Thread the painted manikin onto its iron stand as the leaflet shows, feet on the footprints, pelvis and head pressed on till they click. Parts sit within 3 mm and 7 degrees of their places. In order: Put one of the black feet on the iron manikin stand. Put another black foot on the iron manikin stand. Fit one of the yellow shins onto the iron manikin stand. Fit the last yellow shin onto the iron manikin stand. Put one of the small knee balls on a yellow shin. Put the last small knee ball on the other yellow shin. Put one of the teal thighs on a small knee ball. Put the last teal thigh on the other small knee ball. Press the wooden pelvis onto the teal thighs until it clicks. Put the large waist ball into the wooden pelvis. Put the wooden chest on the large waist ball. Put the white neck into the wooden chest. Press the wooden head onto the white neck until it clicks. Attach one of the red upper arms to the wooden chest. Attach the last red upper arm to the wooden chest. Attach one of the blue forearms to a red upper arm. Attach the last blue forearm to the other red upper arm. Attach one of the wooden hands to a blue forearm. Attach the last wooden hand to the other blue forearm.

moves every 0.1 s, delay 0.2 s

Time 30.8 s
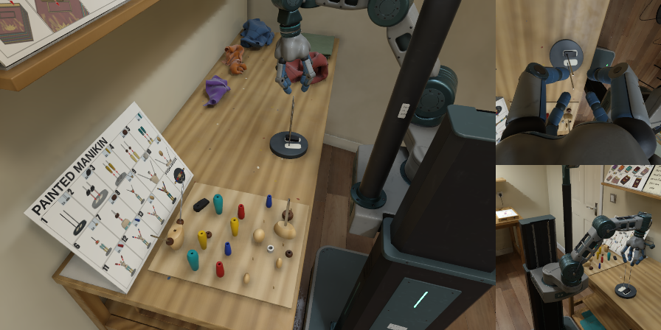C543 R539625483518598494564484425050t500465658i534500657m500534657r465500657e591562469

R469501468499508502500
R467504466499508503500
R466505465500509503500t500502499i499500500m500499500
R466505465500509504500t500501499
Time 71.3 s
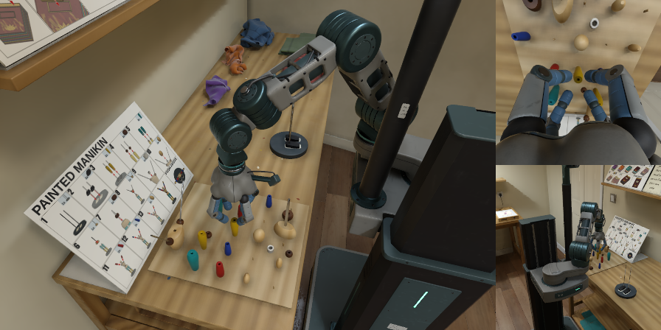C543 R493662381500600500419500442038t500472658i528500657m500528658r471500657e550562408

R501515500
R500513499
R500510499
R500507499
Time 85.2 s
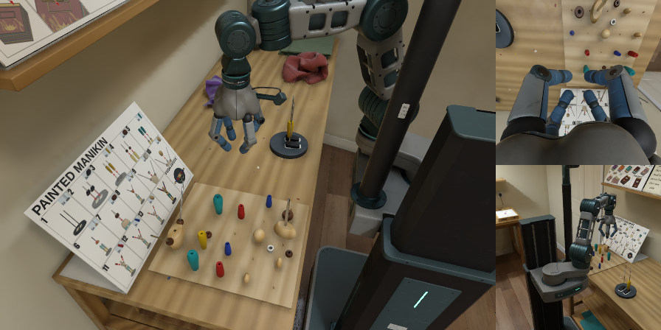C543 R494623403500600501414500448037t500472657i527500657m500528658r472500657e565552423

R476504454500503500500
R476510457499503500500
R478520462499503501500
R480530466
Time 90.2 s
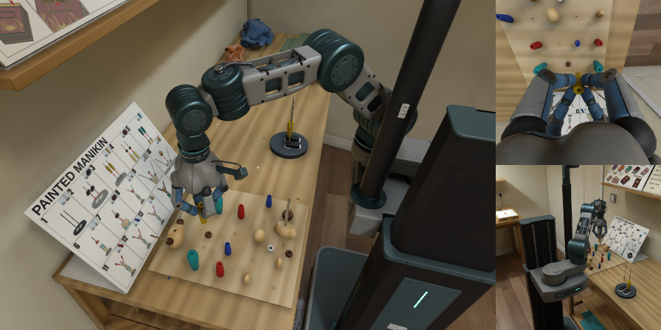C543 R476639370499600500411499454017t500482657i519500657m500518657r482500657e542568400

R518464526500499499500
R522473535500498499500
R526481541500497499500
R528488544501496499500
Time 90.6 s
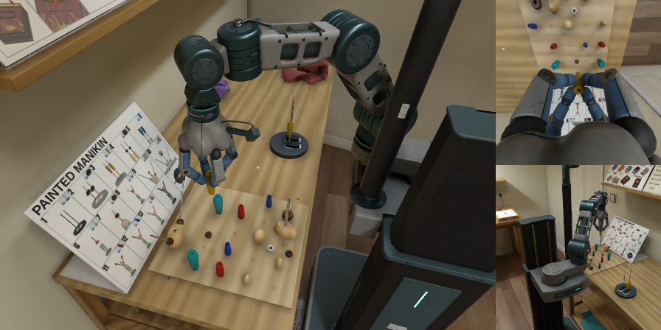C543 R483621381499600499412499452017t500482657i519500657m500518657r482500657e551559408

R528494544501496499500
R527497544500497499500
R527499545500497499500
R529498546500497499500
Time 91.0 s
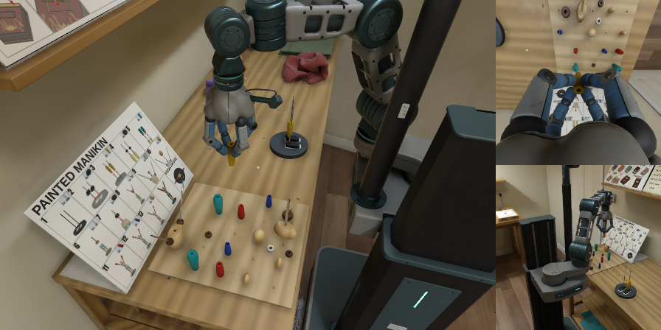C543 R493617397499600500414499448017t500482657i519500657m500518657r482500657e561554418

R529496546500497500500
R527495546500498500500
R526496545500498499500
R526498545500497499500
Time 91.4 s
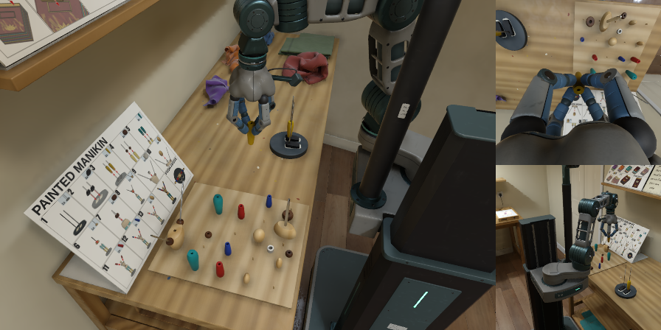C543 R505616417499600500417499445017t500482657i519500657m500518657r482500657e575549430

R527498545501497499500
R527498546501497499500
R527498545500497500500i486500493
R528499545500497500500
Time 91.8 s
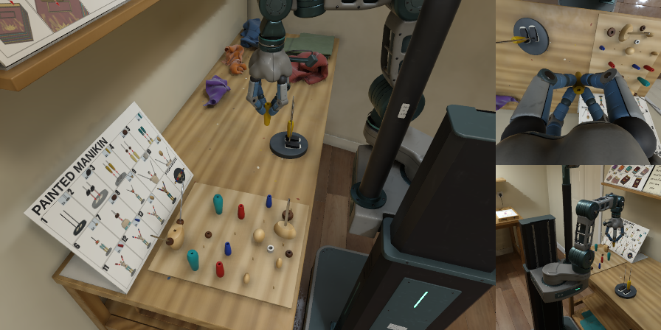C543 R518615439500600500419500441017t500482657i519500657m500518657r482500657e590547440

R529498545
R528498544501498499500
R525498543500497499500
R522499539500497500500
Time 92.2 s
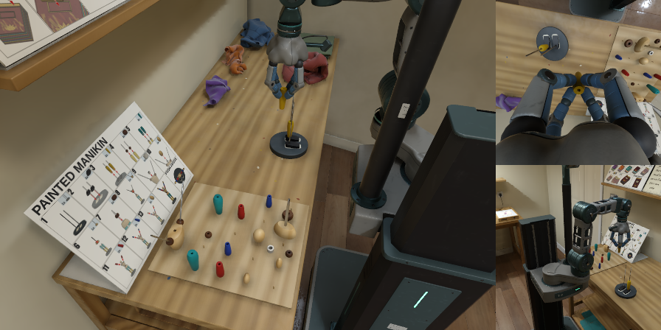C543 R528615455499600500421499438017t500482657i519500657m500518657r482500657e598547444

R520501534501498500500
R516507525501498500500
R511515517
R506517510
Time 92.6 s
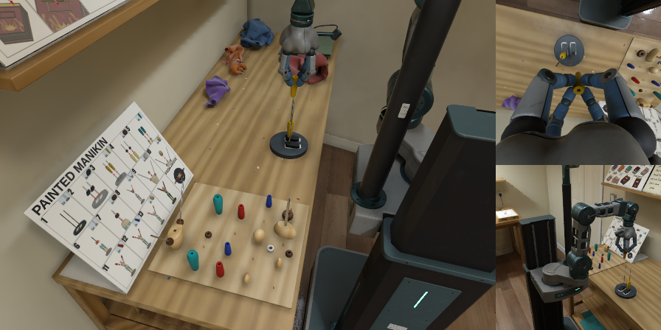C543 R537615471500600500424499435017t500482657i519500657m500518657r482500657e605546448

R502513505
R499508501
hold
hold
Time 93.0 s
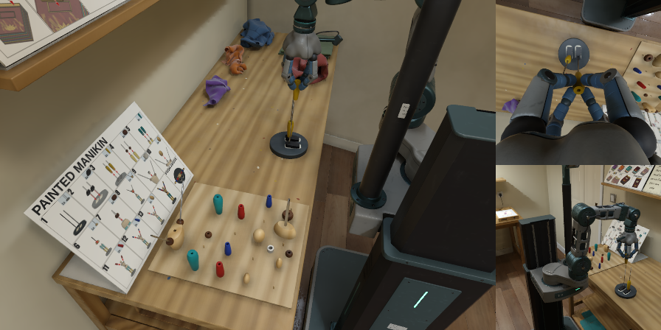C543 R539621475500600500425500434017t500482657i519500657m500518657r482500657e606547449

hold
R500500500
R499500500
R498500500
R497500500499500499500
hold
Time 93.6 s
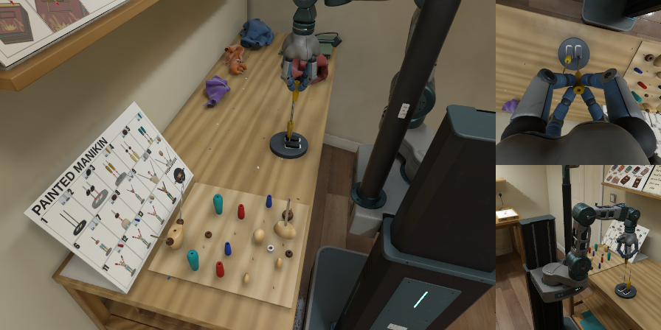C543 R539622475500600500425500434017t500482657i519500657m500518657r482500657e606547449

R500500500500500500500
R501500500
hold
hold
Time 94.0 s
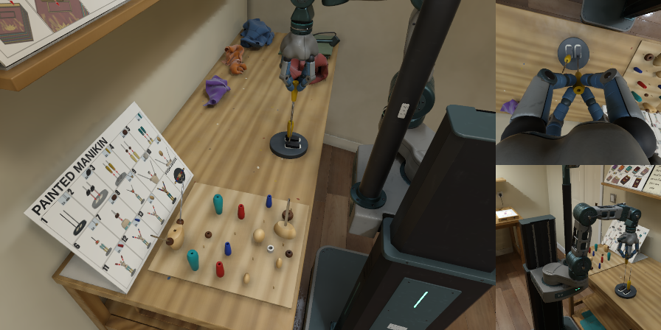C543 R538622475500600500424500434017t500482657i519500657m500518657r482500657e605547450

R500502500
R501503500
R501504500500500501500
R501504500
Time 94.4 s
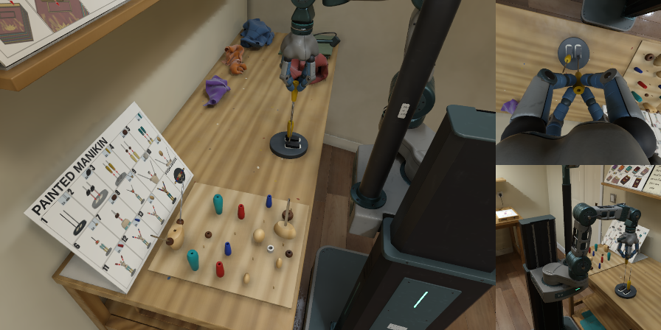C543 R538622475500600500424500434017t500482657i519500657m500518657r482500657e604547450

R501504500
R500504500
R500505500
R500506500
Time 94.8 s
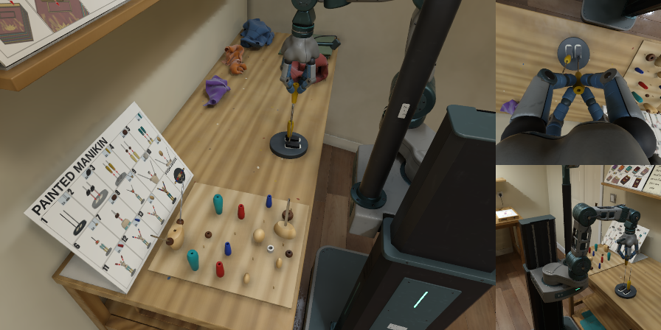C543 R538624475499600500424499434017t500482657i519500657m500518657r482500657e605547450

R500506500
R500505500
hold
hold
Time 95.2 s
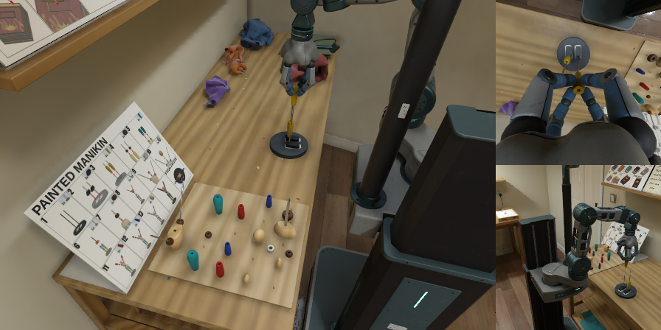C543 R538626475499600500424499434017t500482657i519500657m500518657r482500657e605547450

hold
R500503499
R499508499
R500514499
R500518500
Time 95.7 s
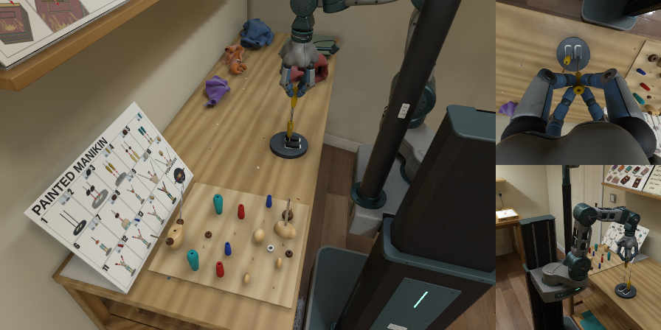C543 R538627475499600500424499434017t500482657i519500657m500518657r482500657e604547450

R500523500
R499528499
R500531499t500508497i485500492m500484492
R501531500
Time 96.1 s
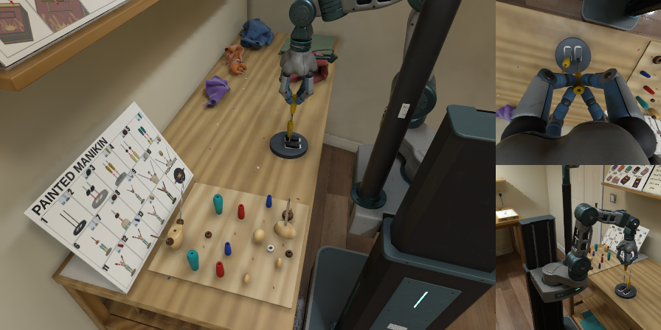C543 R538635475499600500424499435017t500482657i519500657m500518657r482500657e602547451

R501530500
R502529500
R502526500
R501522500
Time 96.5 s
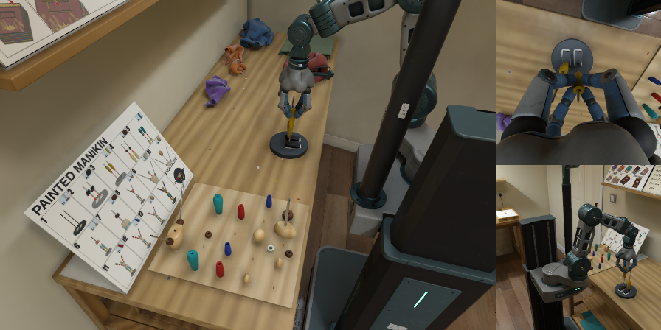C543 R538648475500600499425499434017t500482657i518500656m500518657r482500657e598549453

R501515500
R501510499
hold
hold
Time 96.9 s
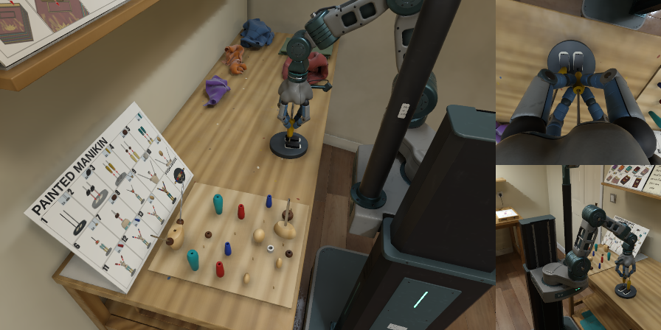C543 R538658475499600500425499434017t500482657i518500656m500518657r482500657e593550455

hold
Rt500504498i493500497m500492496r507500497
Rt500499500i501500500m500499500r501500500
Rt500498500i502500500m500502500r498500500
Rt500496500i504500500m500504500r496500500
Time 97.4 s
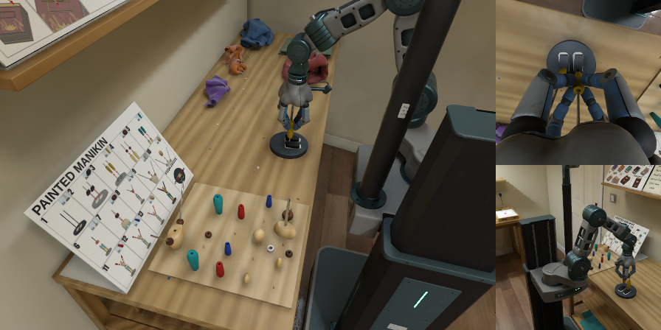C543 R538659475499600500424499434018t500482657i518500656m500518657r482500657e593550455

R500500500t500492500i508500500m500508499r492500499
Ri507500500m500508499r492500499
Ri505500501m500506500r494500500
Rr498500500
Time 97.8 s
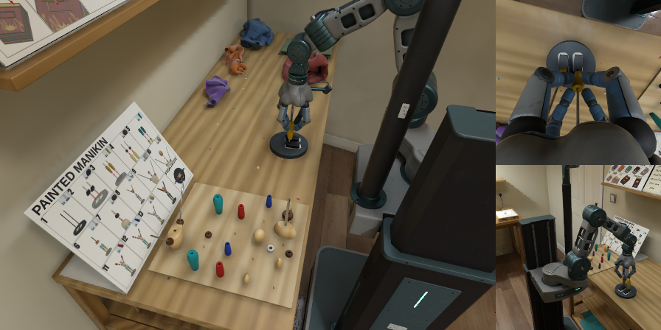C543 R538659475499600500424499434029t500476657i524500657m500524657r476500657e593550455

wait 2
R500496500
R500491500
R500484500
R499477500
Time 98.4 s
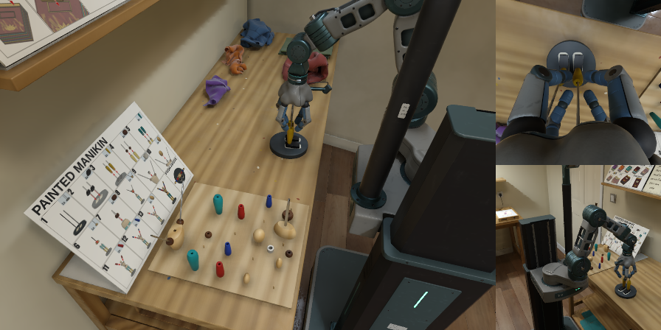C543 R538658475499600500424499434037t500472657i527500658m500528657r473500657e593550455

R499469501
R500463502
R500457502
R500454500
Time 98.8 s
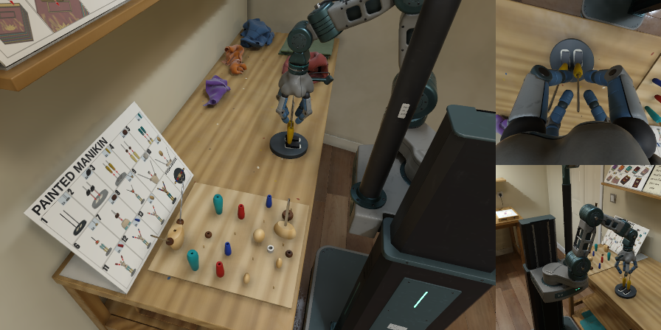C543 R538649475499600500424499434037t500472657i527500658m500528657r473500657e598549453

R498456495e508497490
R496462489
R490472480
R485482473i499500500m500499500
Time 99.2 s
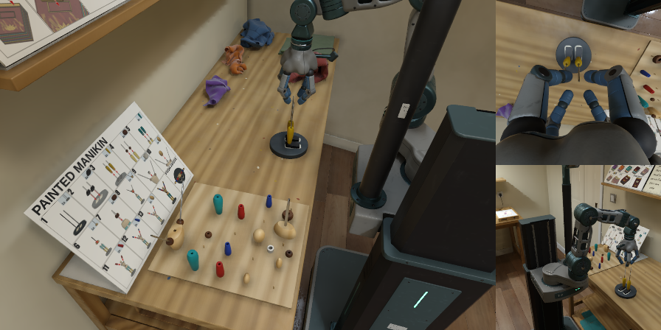C543 R538628475499600500424499435037t500472657i527500658m500528657r473500657e604547449

R479493466t500501500
R476500461500499499500
R474503459
R474504459i499500500
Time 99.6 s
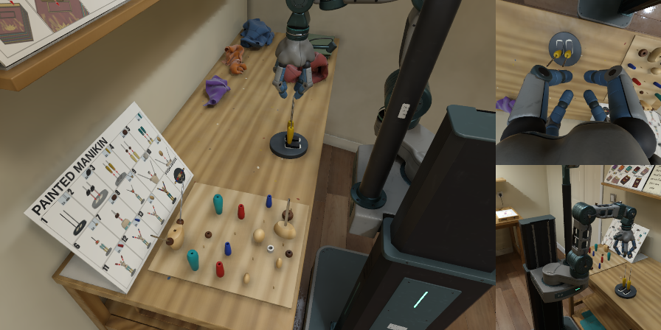C543 R532622464499600500424499435036t500472657i527500658m500527657r473500657e602547446

R475504458499499500500t500503499i494500498m500495498r505500499
R476503456t500501500i499500500m500499500r499500500
R475504456i501500500r501500500
R472505456500499501500i501500501
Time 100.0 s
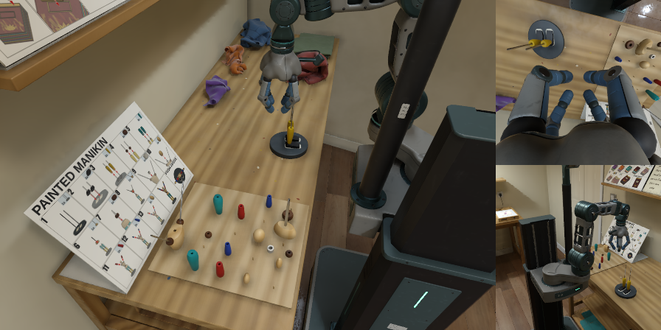C543 R521623447500600500425500434034t500474657i525500657m500526657r473500657e593547442

R471505456t500503499i495500499m500496499r505500499
R472504456t500501500i501500500m500500501r501500500
R473503455500499500500i501500500
R473503455i501500500m500501500
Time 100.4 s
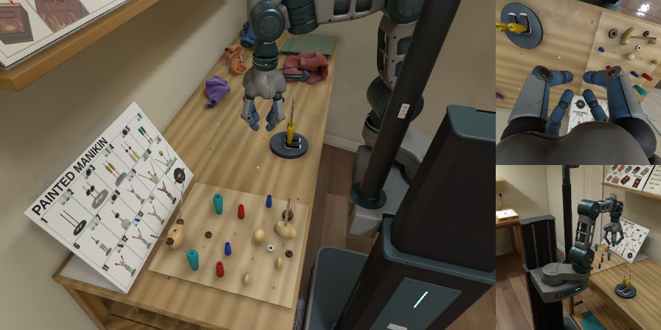C543 R510625428500600500426500433032t500475657i524500657m500525657r475500657e581548436

R471502454i501500500r499500501
R470502454m500499499
R471505456500499501500t500503499i495500498m500494498r504500499
R472511458t500499500i501500500m500501500r500500501
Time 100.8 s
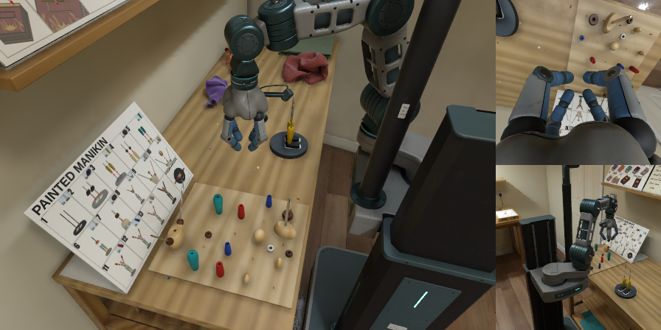C543 R498626408500600500427500432030t500475657i524500657m500525657r475500657e567552426

R474519463t500503499i495500499m500496499r505500498
R476527467t500499500i502500501m500502501r499500500
R480535475i501500501r499500500
R485539482t500499501r498500501
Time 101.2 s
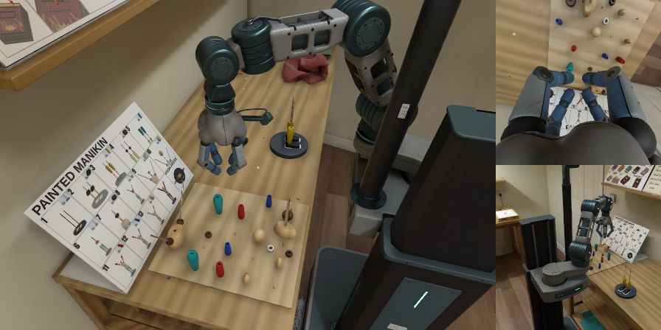C543 R486631390500600500427500432028t500476657i523500656m500523656r476500657e554558414

R490540490
R493539495
R496535497
R496532497
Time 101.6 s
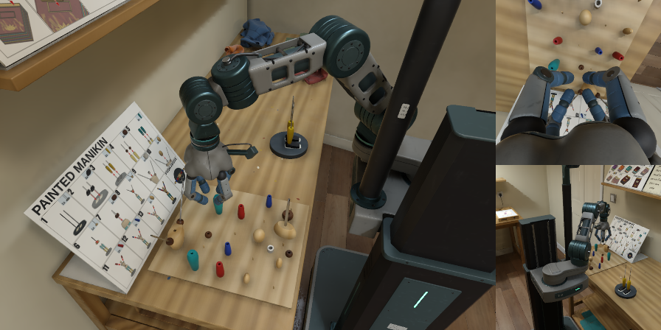C543 R480647382500600500427500432029t500476657i524500657m500524657r476500657e545565407

R496530497
R496529498
R497526499
R498524500
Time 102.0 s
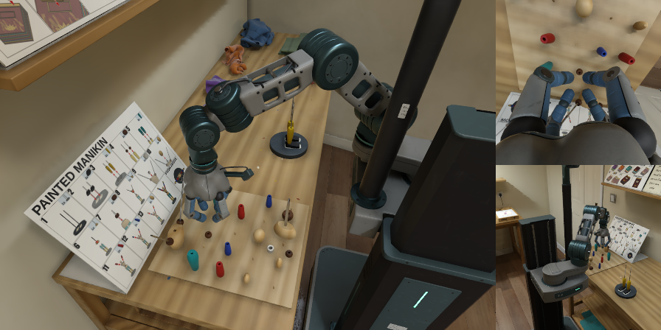C543 R478661380500600500427500431029t500476658i524500657m500524657r476500657e540570405

R497522500
R497520499
R497516499
R498511499
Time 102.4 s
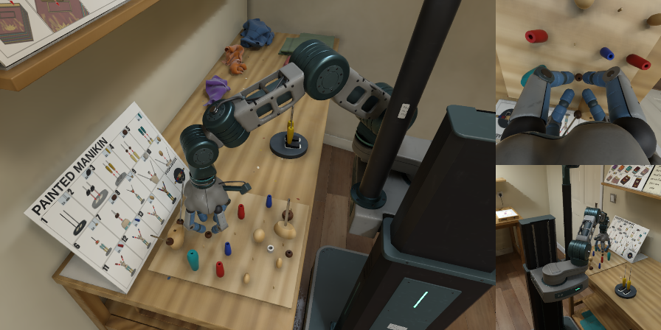C543 R476672380500600500427500432029t500476658i524500657m500524657r476500657e537575404

R499505500
hold
hold
R500501500
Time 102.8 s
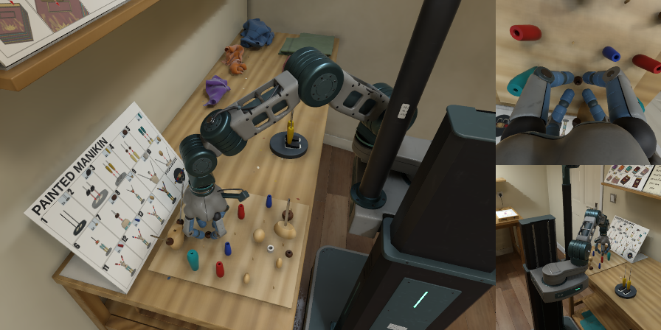C543 R475677380500600500427500431029t500476658i524500657m500524657r476500657e535578403

R499503500
R499505500
R499507500
R499507500
R498507500
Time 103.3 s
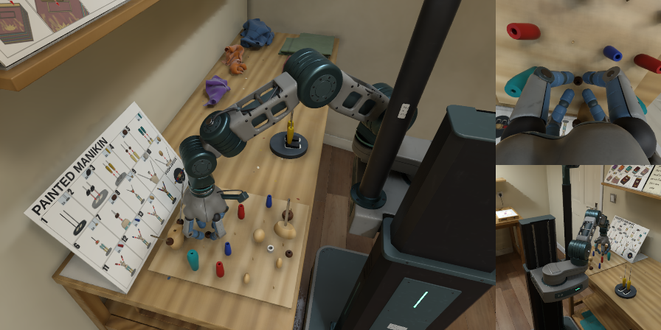C543 R475678380500600500427500432029t500476658i524500657m500524657r476500657e534579403

R499506500
R500505500
hold
hold
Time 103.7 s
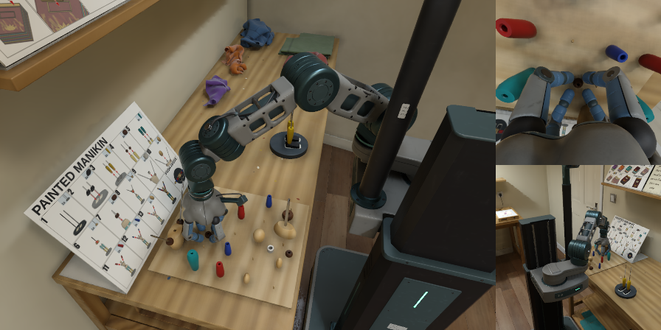C543 R474681380500600500427500432029t500476658i524500657m500524657r476500657e533581402

hold
Rt500505500i496500500m500496500r505500500
hold
Rt500505500i495500500r505500500
Rt500506500i495500500m500496500r505500500
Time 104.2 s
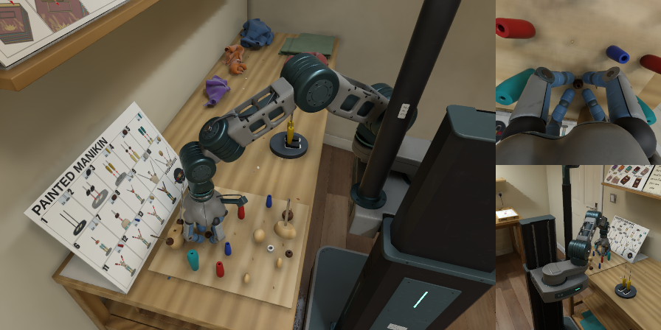C543 R474682380500600500427500431025t500478658i522500657m500522657r477500657e533581402

Rt500505500i495500500m500496500r505500500
Rt500506500i495500500m500496500r505500500
Rt500502499i499500499m500499499r502500499
Rt500504497i495500497m500496497r505500497
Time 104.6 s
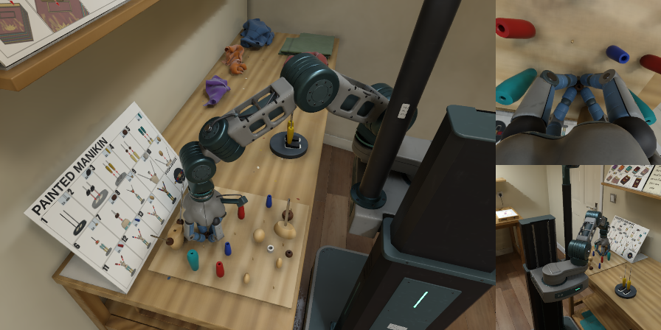C543 R474682380500600500427500432016t500484659i517500658m500519658r483500658e533581402

Rt500503497m500495497
Rt500503498
Ri496500498r504500498
R500499500
R500498500
R500496500
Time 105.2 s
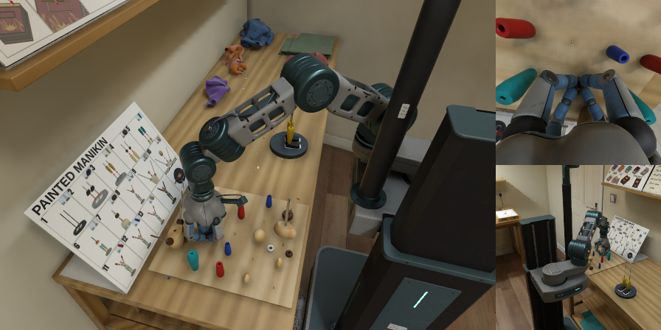C543 R474682380500600500427500431015t500485657i517500657m500519657r483500657e533581402

R501495501
R501494501m500497499
R501493500m500499500
R501493500
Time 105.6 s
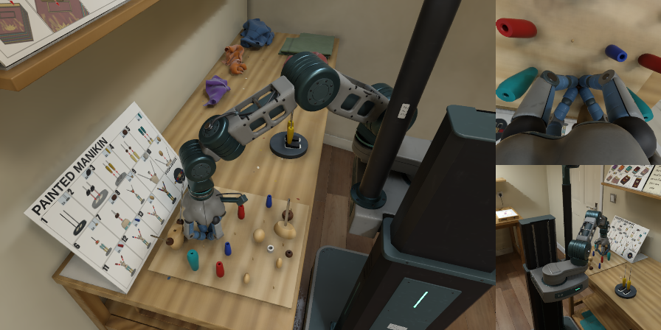C543 R474680380499600500427500432009t500487656i514500656m500515655r486500656e534580402

R500493500t500502501i500500502m500500502r501500502
R499493500i499500502m500499502
R500493499t500502501r502500502
Rt500504501i497500501m500496501r504500501
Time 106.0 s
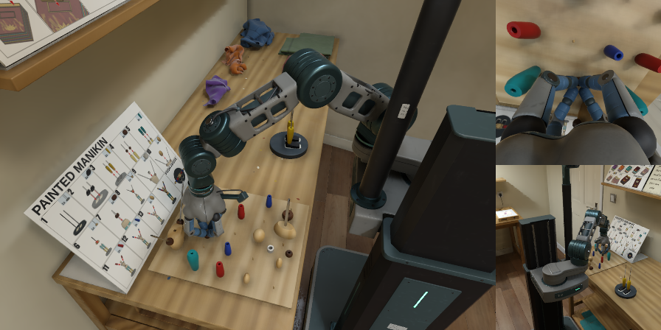C543 R475677380500600500427500431009t500487656i513500656m500515656r487500656e534579403

R501498500t500505500i496500500m500495500r505500500
Rt500506500i495500500m500495500r506500500
Ri494500500m500494500r506500499
Rt500504498i497500499m500497499r505500498
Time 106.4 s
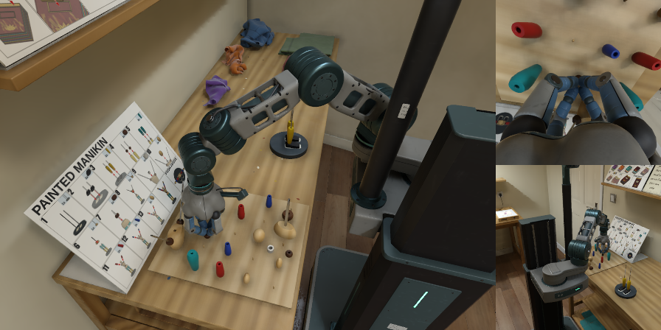C543 R474675380500600500427500431004t500489659i512500658m500512658r488500659e535578403

Rt500502498i498500498m500498498r503500497
R499501499t500496498i504500498m500504498r497500498
R499502499t500487500i510500499m500510499r490500498
R499503500t500486500i511500499m500511499r488500499
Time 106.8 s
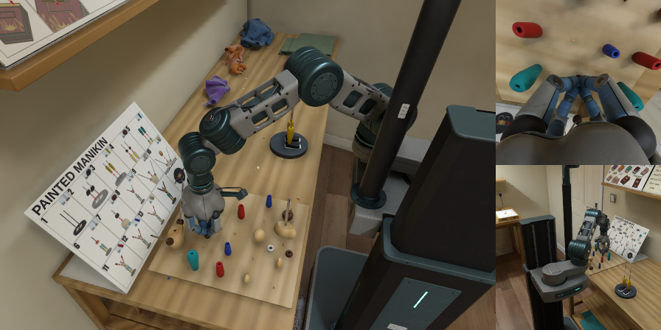C543 R474675380500600500427500432004t500489659i512500659m500512659r489500659e535578403

R500504500t500490499
R500506500
R501508500
R501508500i501500500m500501500
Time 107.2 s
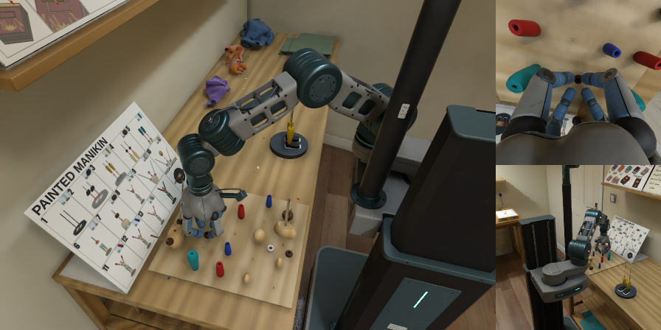C543 R474677380500600500427500432026t500476659i522500658m500522658r478500658e534579402

R501507500
R501507500
R501506500
R500504501
